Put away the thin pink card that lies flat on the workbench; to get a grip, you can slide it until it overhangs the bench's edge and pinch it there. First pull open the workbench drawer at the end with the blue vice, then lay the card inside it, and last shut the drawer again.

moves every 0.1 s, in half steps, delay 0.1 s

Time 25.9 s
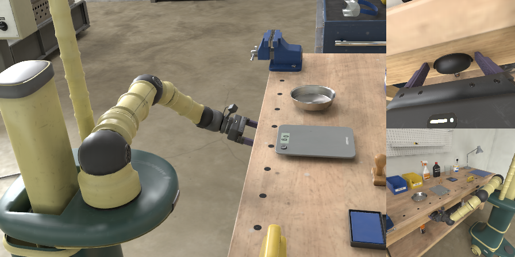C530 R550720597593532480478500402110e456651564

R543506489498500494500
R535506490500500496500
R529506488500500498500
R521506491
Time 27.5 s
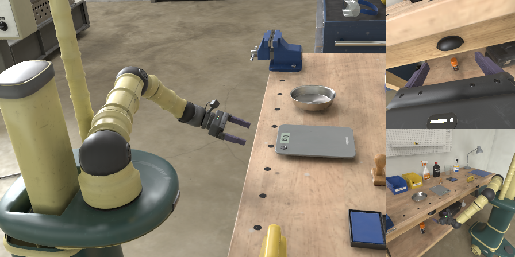C530 R534716600592534480478500402110e445644565

R500500500
hold
hold
hold
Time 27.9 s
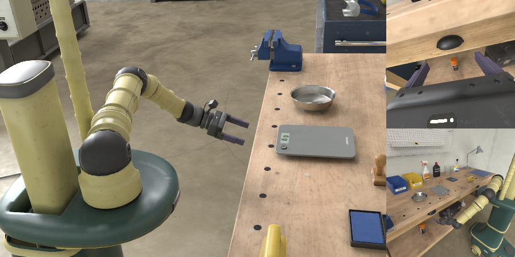C530 R533717600592535480478500402110e444644565

hold
hold
hold
hold
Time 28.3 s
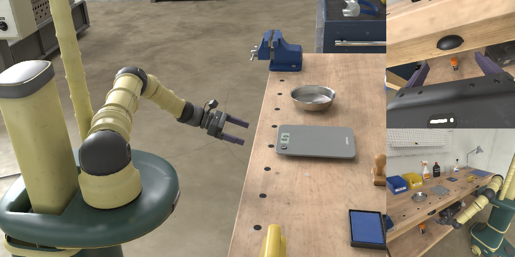C530 R533717600592535480478500402110e444644565

done
